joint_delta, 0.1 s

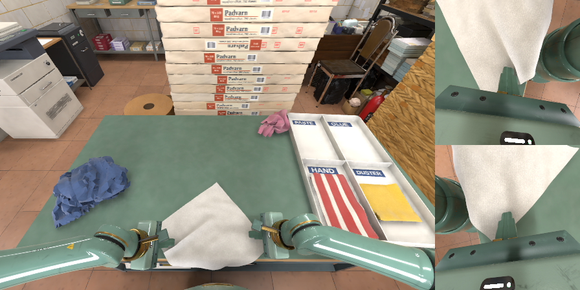R joints 22 49 -70 122 45 -61 -7, 289 -115 838, 24 43 -87, 96 0 26, 0. L joints 25 57 -78 125 39 -54 -2, 265 150 838, 24 -42 -88, -96 0 -26, 0. Torso joints 419. Base. Head 0 48. Camera 119 0 1455, 67 0 -74, 0 -100 0

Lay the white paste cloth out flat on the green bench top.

R491501499506489497507500 L485503500510481497511500 E500500
